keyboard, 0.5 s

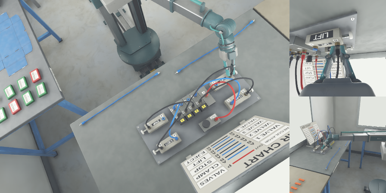R 254 992 441, 17 79 -59, 96 0 28, 12. Base. Camera 1066, -18 93 32, 98 19 0

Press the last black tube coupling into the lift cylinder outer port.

> r1 w1 z15
